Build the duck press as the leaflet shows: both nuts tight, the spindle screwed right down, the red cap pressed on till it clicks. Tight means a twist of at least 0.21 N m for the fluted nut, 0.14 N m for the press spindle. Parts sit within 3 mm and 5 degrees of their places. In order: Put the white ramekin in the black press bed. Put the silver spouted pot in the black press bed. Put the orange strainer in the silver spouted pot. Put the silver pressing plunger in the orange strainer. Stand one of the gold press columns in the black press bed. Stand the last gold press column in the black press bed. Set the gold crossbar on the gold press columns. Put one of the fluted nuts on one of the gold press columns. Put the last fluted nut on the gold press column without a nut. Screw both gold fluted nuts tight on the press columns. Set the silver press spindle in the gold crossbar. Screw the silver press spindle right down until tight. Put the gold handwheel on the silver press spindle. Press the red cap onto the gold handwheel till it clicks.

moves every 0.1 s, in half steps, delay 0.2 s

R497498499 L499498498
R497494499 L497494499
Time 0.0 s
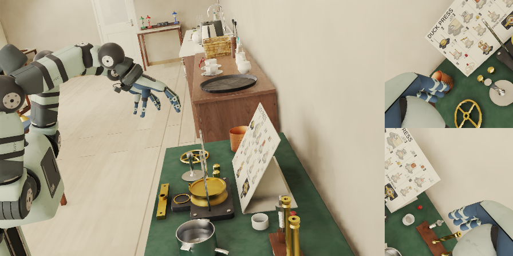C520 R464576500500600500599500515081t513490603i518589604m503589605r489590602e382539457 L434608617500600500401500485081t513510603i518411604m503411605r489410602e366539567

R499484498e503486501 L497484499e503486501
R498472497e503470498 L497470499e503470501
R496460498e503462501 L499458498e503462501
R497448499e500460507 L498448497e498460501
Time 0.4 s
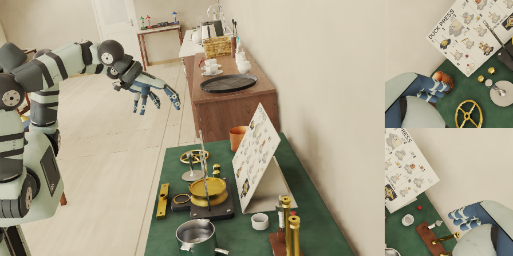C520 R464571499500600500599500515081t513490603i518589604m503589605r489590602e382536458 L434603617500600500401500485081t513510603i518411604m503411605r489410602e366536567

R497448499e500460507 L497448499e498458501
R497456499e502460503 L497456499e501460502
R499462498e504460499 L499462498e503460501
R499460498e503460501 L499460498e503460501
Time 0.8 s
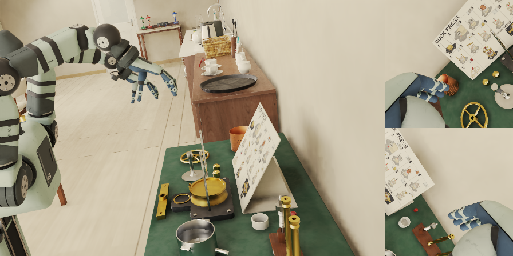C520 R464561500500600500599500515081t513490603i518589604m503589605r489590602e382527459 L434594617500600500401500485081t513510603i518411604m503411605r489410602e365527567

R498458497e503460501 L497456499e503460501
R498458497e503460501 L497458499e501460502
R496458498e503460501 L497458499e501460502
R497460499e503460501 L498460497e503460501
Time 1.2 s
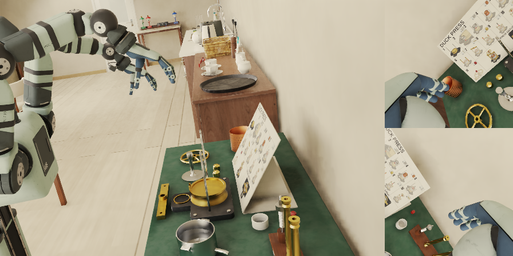C520 R464551499500600500599500515081t513490603i518589604m503589605r489590602e382518458 L434584617500600500401500485081t513510603i518411604m503411605r489410602e365517567

R499466498e503460498 L499464498e506460501
R499476498e505466494 L499476498e508466502
L497490499
hold
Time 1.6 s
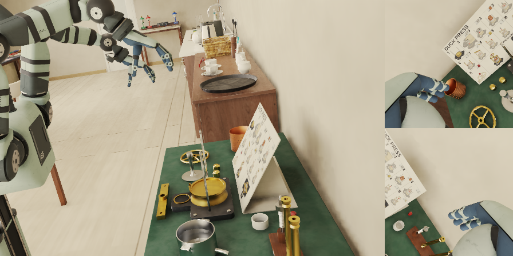C520 R464545500500600500599500515081t513490603i518589604m503589605r489590602e382509458 L434578617500600500401500485081t513510603i518411604m503411605r489410602e366509567

hold
hold
hold
hold
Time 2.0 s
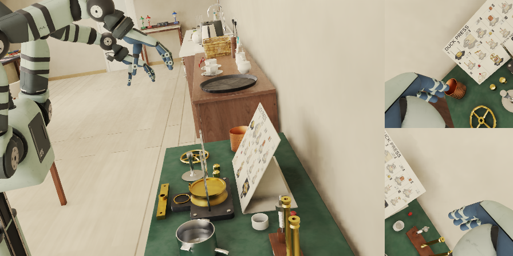C520 R464545500500600500599500515081t513490603i518589604m503589605r489590602e382509457 L434577617500600500401500485081t513510603i518411604m503411605r489410602e366509567

B505505497
B514513493
B523522488
B531530483
B538536480
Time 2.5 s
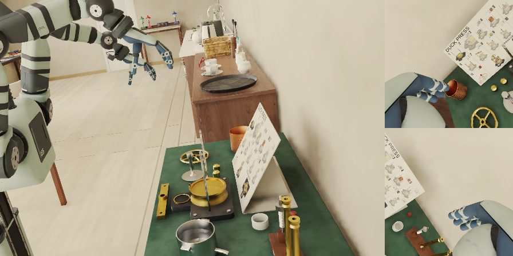C520 R468544501500600500599500513081t513490603i518589604m503589605r489590602e386509463 L440576620500600501401500487081t513510603i518411604m503411605r489410602e372509573

B543540478
B544541477
B544540477
B542538478
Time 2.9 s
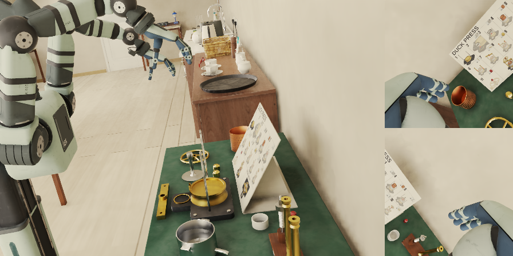C520 R482545513500600500600500508081t513490603i518589604m503589605r489590602e398509479 L461578632500600500400500493081t513510603i518411604m503411605r489410602e392509590

B536534481
B530529484
B522521488
B512512493
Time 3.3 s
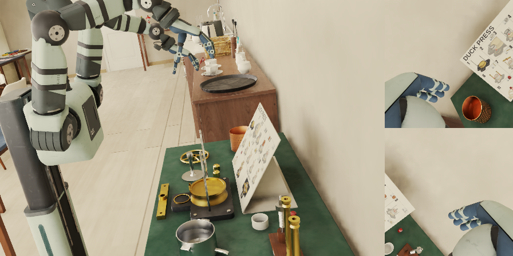C520 R497545522500600500600500501081t513490603i518589604m503589605r489590602e410509493 L484578642499600500400499499081t513510603i518411604m503411605r489410602e410508603

hold
hold
hold
R500500500
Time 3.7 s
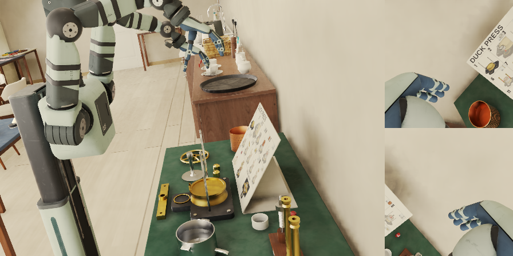C520 R500545523500600500600500499081t513490603i518589604m503589605r489590602e412508495 L489577644500600500400500501081t513510603i518411604m503411605r489410602e413508605

hold
hold
hold
hold
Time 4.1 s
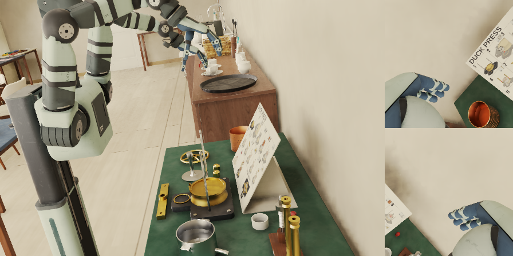C520 R501545524500600500600500499081t513490603i518589604m503589605r489590602e412509495 L490578645500600500400500501081t513510603i518411604m503411605r489410602e414509606

hold
hold
hold
Rr500496501
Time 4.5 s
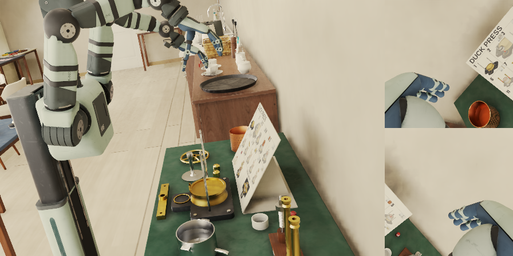C520 R500545523500600500600500499081t513490603i518589604m503589605r489590602e412509495 L489577644500600500400500501081t513510603i518411604m503411605r489410602e414508606

Ri501500500m501500500r500476499
Ri502500500r501450481
Rm502500500r502451459
Rr503472456
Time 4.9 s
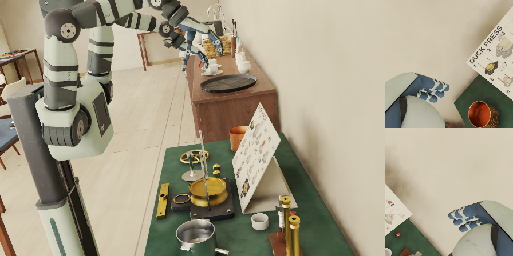C520 R501545524500600500600500499081t513490603i518589604m504589605r489573603e412509495 L490577644500600500400500501081t513510603i518411604m503411605r489410602e414508606

hold
Rr500500491
Rr500500497
R499510498500498500500t500503501i500495501m500497500
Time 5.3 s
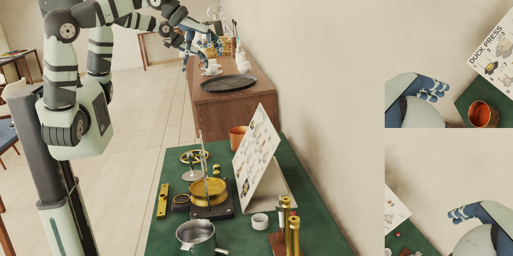C520 R500545524500600500600500499081t513489603i520589604m505589605r492533557e412509495 L489577644500600500400500501081t513510603i518411604m503411605r489410602e414508606

R503538498497490499500t500505501m500495500
R512564492497484499500m500495500
R522584483496480501500t500504501i500497500
R530594477494478499500t500501500i500499500
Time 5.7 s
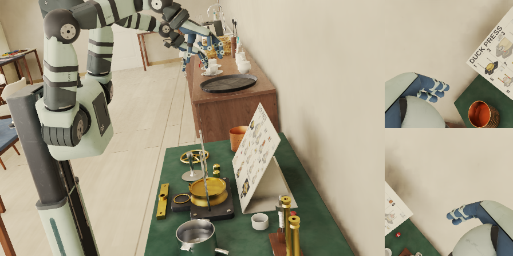C520 R501551523500600498600500504079t513493604i520584605m505586605r492533555e414510491 L489577645500600500400500501081t513510603i518411604m503411605r489410602e414508606

R530596477494476499500
R527596479494476499500
R527596479495476496500
R525596480495476496500
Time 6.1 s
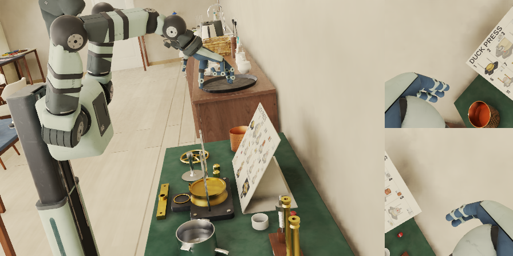C520 R509575518501600494597501524076t513495604i520583605m505584605r492533555e423515482 L490577644500600500400500501081t513510603i518411604m503411605r489410602e414508606

R526596482494476499500
R529598485494476499500
R527598486495476496500e551550479
R522600483495476496500
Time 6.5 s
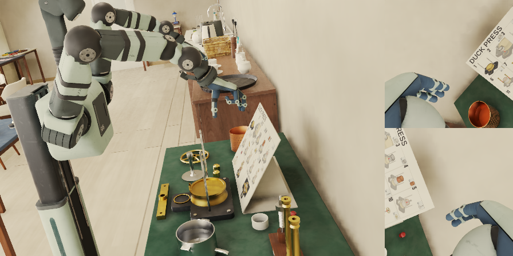C520 R515594515503599490592501540076t513495604i520583605m505584605r492533555e433524477 L489577644500600500400500501081t513510603i518411604m503411605r489410602e414508606

R518600480497476495500
R516600481497476495500
R515602487495476496500
R513604491495478496500
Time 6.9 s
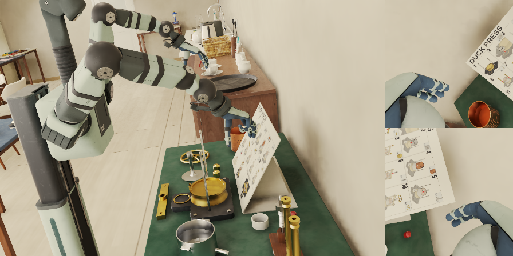C520 R520616511508599488583500556076t513495604i520583605m505584605r492533555e443535473 L489577644500600500400500501081t513510603i518411604m503411605r489410602e414508606

R513604491497478495500
R512602492497476495500
R507604493497476495500
R503602498497476495500e533584502
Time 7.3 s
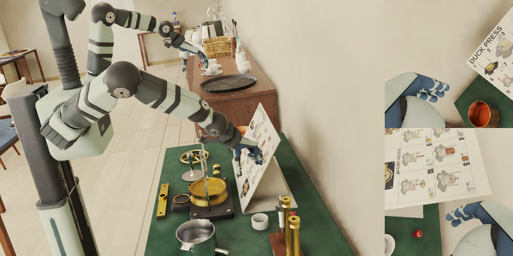C520 R524640508513598486572500570076t513495604i520583605m505584605r492533555e452550473 L489577644500600500400500501081t513510603i518411604m503411605r489410602e414508606

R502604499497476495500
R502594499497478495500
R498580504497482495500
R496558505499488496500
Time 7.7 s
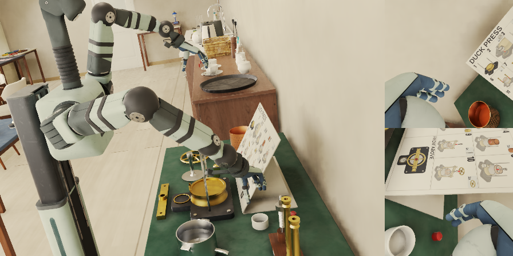C520 R526663508519597486557501582076t513495604i520583605m505584605r492533555e458568475 L489577644500600500400500501081t513510603i518411604m503411605r489410602e414508606

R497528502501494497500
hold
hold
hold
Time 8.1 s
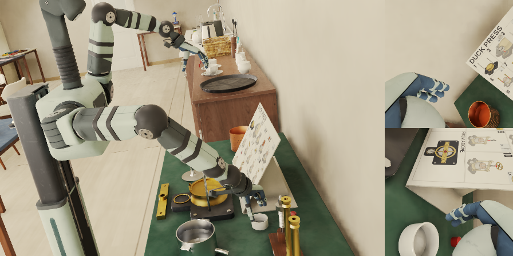C520 R526674508522597487551500586076t513495604i520583605m505584605r492533555e460575476 L489577644500600500400500501081t513510603i518411604m503411605r489410602e414508606

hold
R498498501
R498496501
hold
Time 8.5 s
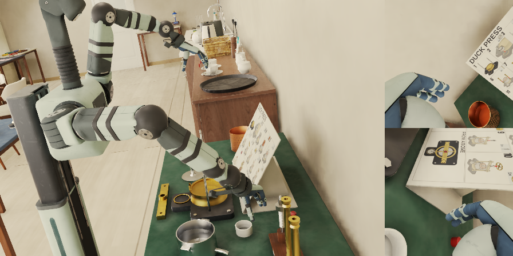C520 R526674508522597487551500586076t513495604i520583605m505584605r492533555e460575476 L489577644500600500400500501081t513510603i518411604m503411605r489410602e414508606

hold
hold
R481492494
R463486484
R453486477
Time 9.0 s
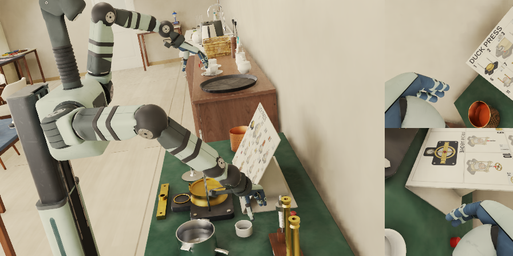C520 R526673508522597487551500586076t513495604i520583605m505584605r492533555e459573475 L489577644500600500400500501081t513510603i518411604m503411605r489410602e414508606

R448492473
R456502479
R468510485
R483506492
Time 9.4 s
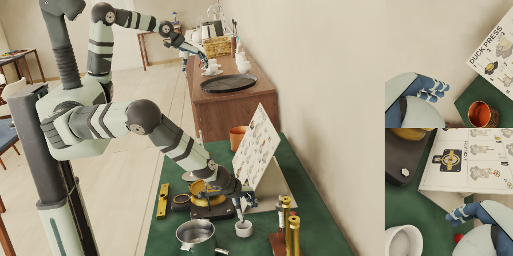C520 R515671503522597487551500586076t513495604i520583605m505584605r492533555e456568469 L489577644500600500400500501081t513510603i518411604m503411605r489410602e414508606

hold
hold
hold
R498516501
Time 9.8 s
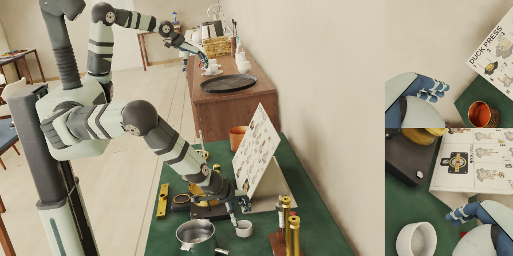C520 R512673502522597487551500586076t513495604i520583605m505584605r492533555e455568468 L490577644500600500400500501081t513510603i518411604m503411605r489410602e414508606

R499532503
R499534503
R498530501
R497528502
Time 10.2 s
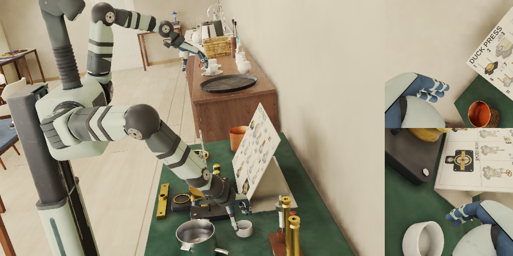C520 R513678502522597487551500586076t513495604i520583605m505584605r492533555e456573469 L489577644500600500400500501081t513510603i518411604m503411605r489410602e414508606

R497526502
R498516501
hold
hold
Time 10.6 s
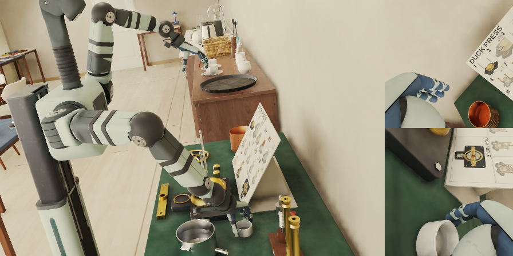C520 R513684502522597487551500586076t513495604i520583605m505584605r492533555e457578470 L489577644500600500400500501081t513510603i518411604m503411605r489410602e414508606

hold
R497498499t500504500i500496500m500497500
Rt500506500i500495500m500495500e498506494
Ri500495500m500495500
Rt500505500i500495500m500495500
Rt500505500i500495500m500495500
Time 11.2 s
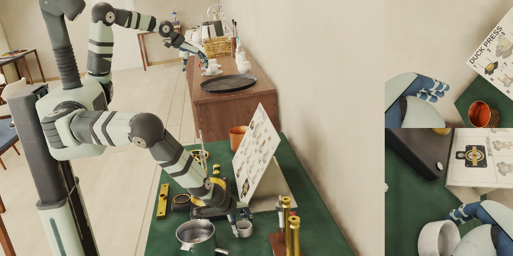C520 R512684502522597487551500586068t513499604i520579605m505580605r492533555e457578469 L489577644500600500400500501081t513510603i518411604m503411605r489410602e414508606

Rt500505500i500495500m500495500
Rt500505500i500495500m500495500
Rt500505500i500495500m500495500
Rt500505500i500495500m500495500
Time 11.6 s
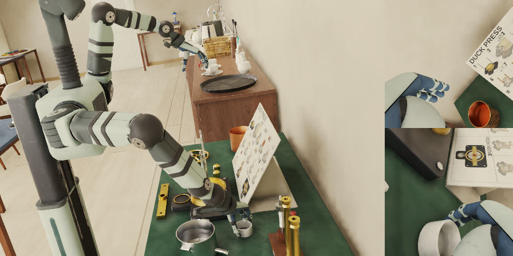C520 R512684502522597487551500586055t513506604i519572605m505574605r492533555e457578469 L489577644500600500400500501081t513510603i518411604m503411605r489410602e414508606

Rt499500500i501500500m500495500
Rt500501500i500499500m500499500
Rt500509500i500497500m500498500r500501499
Rt501516499i499493500m500495499r500500498
Rt501519498i499491499m500492498r500500497
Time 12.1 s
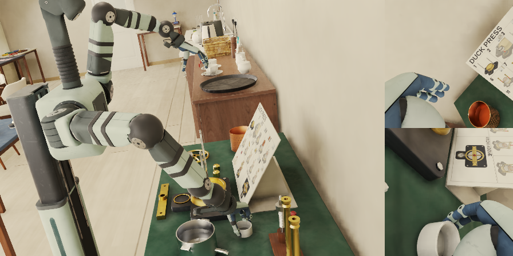C520 R512684502522597487551500586048t513509605i520569605m505570605r492534553e457578469 L489577644500600500400500501081t513510603i518411604m503411605r489410602e414508606

hold
R498494501i499490499m500491498r500500498
R498486501t501518497r500500498
R498472501r500500498
R497458499
R497460499t501518498r500500498
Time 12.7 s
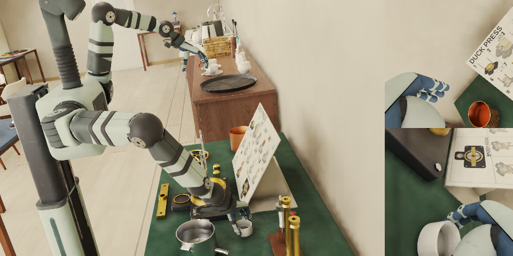C520 R513682502522597487551500586048t513509604i520569605m505570605r492534551e456576469 L489577644500600500400500501081t513510603i518411604m503411605r489410602e414508606

hold
R498496501
Rr500501499
hold
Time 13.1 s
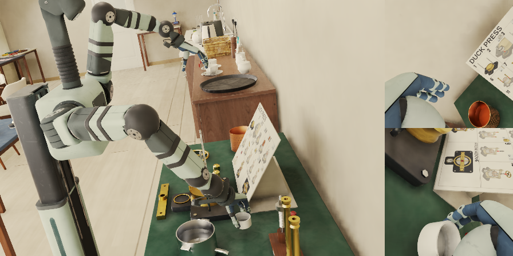C520 R512676502522597487551500586048t513509604i520569605m505570605r492534549e456571468 L489577644500600500400500501081t513510603i518411604m503411605r489410602e414508606

R498478501
R497442499
R497412499i500491499r500501499
R496398501
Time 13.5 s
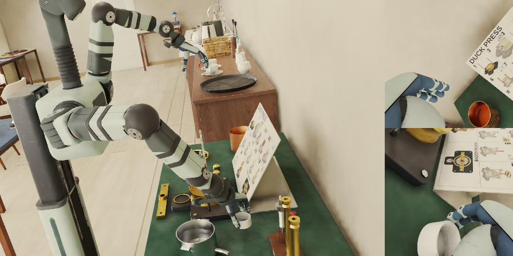C520 R513673502522597487551500586048t513509604i520569605m505570605r492535548e454566467 L490577644500600500400500501081t513510603i518411604m503411605r489410602e414508606

R497392502e466424489
R496392501e462430490
R497392499e461434495
R499392498
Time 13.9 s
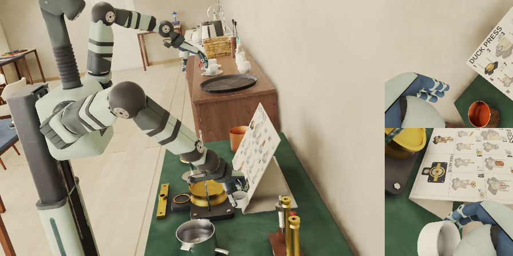C520 R512650502523597487551500586048t513509604i520569605m506570605r492535547e447549464 L489577644500600500400500501081t513510603i518411604m503411605r489410602e414508606

R499394498
R498390501
R491396511498496501500
R480400524500492500500
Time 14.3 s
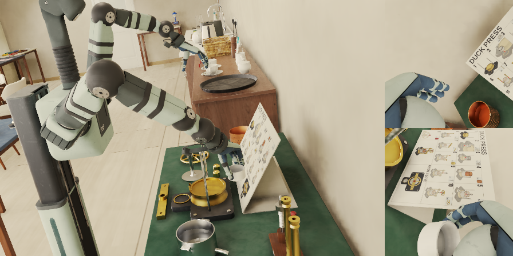C520 R512627502522597487551500586048t513509604i520569605m506570605r492536547e437535464 L489577644500600500400500501081t513510603i518411604m503411605r489410602e414508606

R468404534500488500500
R461408542498486501500
R455412548500484500500e458466509
R451420553501484502500e460472505
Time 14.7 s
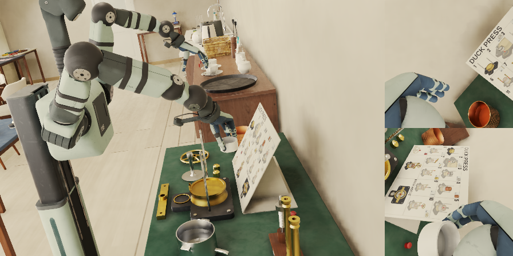C520 R507605508523597488545500589048t513509604i520569605m506570605r492536547e426525467 L489577644500600500400500501081t513510603i518411604m503411605r489410602e414508606

R447426553501484502500
R442432557500484500500
R438442565500484500500
R435454571499484503500
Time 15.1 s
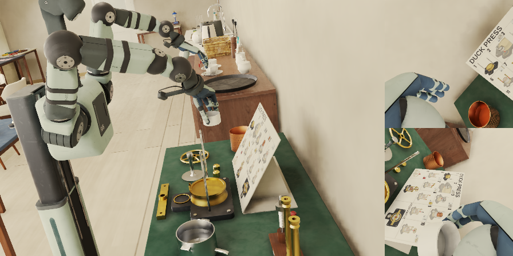C520 R496587519524597491533500594048t513509604i520569605m506570605r492536547e416518469 L489577644500600500400500501081t513510603i518411604m503411605r489410602e414508606

R431470576499484503500e483490511
R433492580500486500500e505504497
R438516579500486500500e526514492
R440540575501484502500e547520497
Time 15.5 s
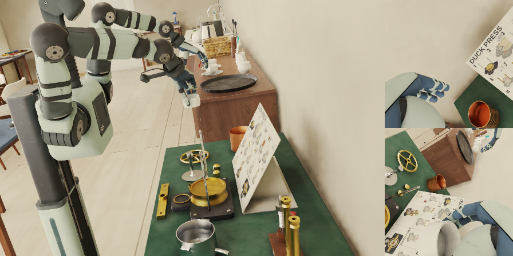C520 R480579538524597494520501598048t513509604i520569605m506570605r492536547e412516471 L489577644500600500400500501081t513510603i518411604m503411605r489410602e414508606

R444558567501484502500e552518505
R451572556500484500500e551512521
R458586545500484500500e550512531
R464594539501486502500
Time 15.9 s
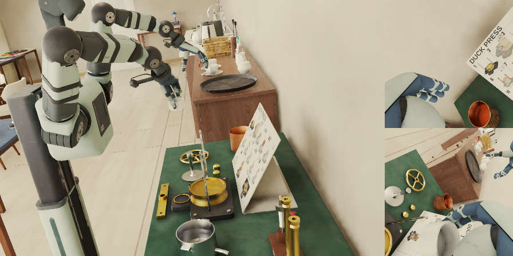C520 R468592553524597497509501600048t513509604i520569605m506570605r492536547e422519473 L490577644500600500400500501081t513510603i518411604m503411605r489410602e414508606

R469598533503490501500
R475596527502494499500
R478600517e562532552
R482602510
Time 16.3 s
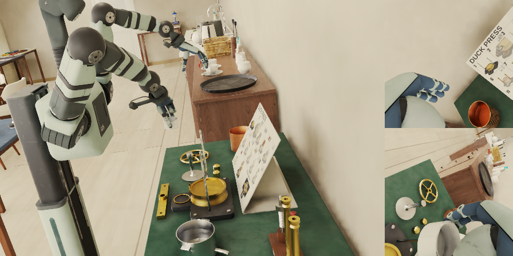C520 R462613561524597499501501600048t513509604i521569605m506570605r492536547e436524482 L489577644500600500400500501081t513510603i518411604m503411605r489410602e414509606

R485602503
R489604495
R493606490
R497606488
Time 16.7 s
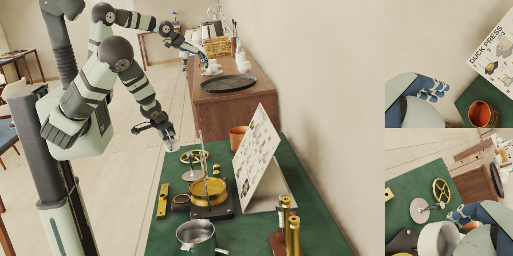C520 R459634562524597499500501600048t513509604i521569605m506570605r492536547e450536491 L489577645500600500400500501081t513510603i518411604m503411605r489410602e414508606

R501604484
R505604482t502518498r499501500
R505596479
R505580482
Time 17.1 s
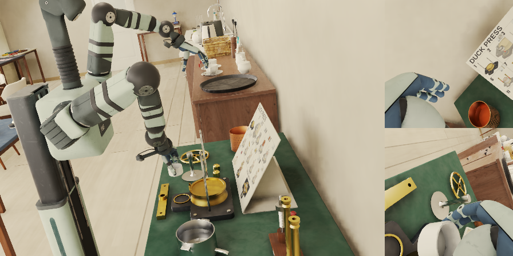C520 R459658559524597499501501600048t513509605i521569605m505570605r492536547e461558492 L490577644500600500400500501081t513510603i518411604m503411605r489410602e414508606

R504554488e509554492
R500522493e502528489
R499502498
hold
